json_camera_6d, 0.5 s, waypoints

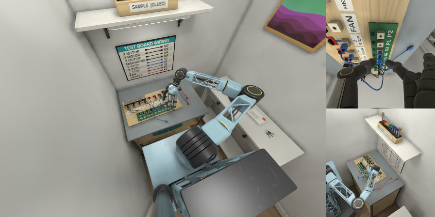R 19 -72 983, -43 70 57, 40 72 -57, 24, tips 0 -25 175, 30 116 164, 0 23 178, -30 114 165. Base. Camera 904, 0 -54 -84
{"arm": {"position": [0.019, -0.072, 0.983], "rotation": [0.810, 0.021, 0.586, 0.396, 0.718, -0.572], "gripper": 0.024, "thumb": [0.000, -0.025, 0.175], "index": [0.030, 0.116, 0.164], "middle": [0.000, 0.023, 0.178], "ring": [-0.030, 0.114, 0.165]}, "base": [0.000, 0.000, 0.000]}

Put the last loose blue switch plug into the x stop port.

{"arm": {"position": [0.022, -0.077, 0.979], "rotation": [0.809, 0.021, 0.587, 0.397, 0.716, -0.573], "gripper": 0.026, "thumb": [0.000, -0.025, 0.175], "index": [0.030, 0.125, 0.157], "middle": [0.000, 0.023, 0.178], "ring": [-0.030, 0.124, 0.157]}, "base": [0.000, 0.000, -0.001]}
